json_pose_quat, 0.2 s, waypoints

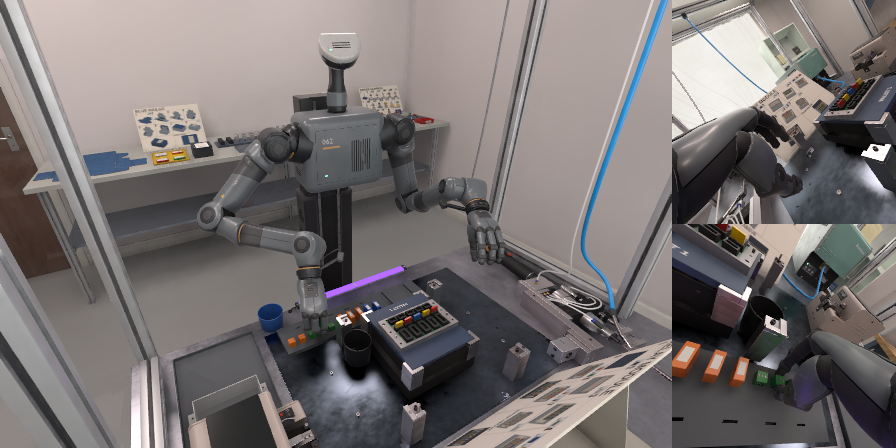R 490 -246 30, 0 0 -100, 96 -27 1, 1, tips 15 34 123, 24 58 125, 6 44 72, -13 40 64. L 549 205 163, 42 -20 -88, -81 35 -47, 55, tips 17 -11 124, 27 -82 125, 6 -83 125, -16 -84 121. Base. Camera 1126 -445 692, -82 33 -47, 38 92 -3
{"right": {"position": [0.490, -0.246, 0.030], "rotation": [0.002, 0.798, 0.602, 0.001], "gripper": 0.001, "thumb": [0.015, 0.034, 0.123], "index": [0.024, 0.058, 0.125], "middle": [0.006, 0.044, 0.072], "ring": [-0.013, 0.040, 0.064]}, "left": {"position": [0.549, 0.205, 0.163], "rotation": [0.125, -0.532, 0.811, -0.207], "gripper": 0.055, "thumb": [0.017, -0.011, 0.124], "index": [0.027, -0.082, 0.125], "middle": [0.006, -0.083, 0.125], "ring": [-0.016, -0.084, 0.121]}, "base": [0.000, 0.000, 0.000]}

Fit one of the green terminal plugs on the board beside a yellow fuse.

{"right": {"position": [0.490, -0.246, 0.031], "gripper": 0.000, "thumb": [0.019, 0.051, 0.117], "index": [0.023, 0.041, 0.117], "middle": [0.006, 0.044, 0.069], "ring": [-0.013, 0.040, 0.061]}, "left": {"index": [0.027, -0.083, 0.125]}}
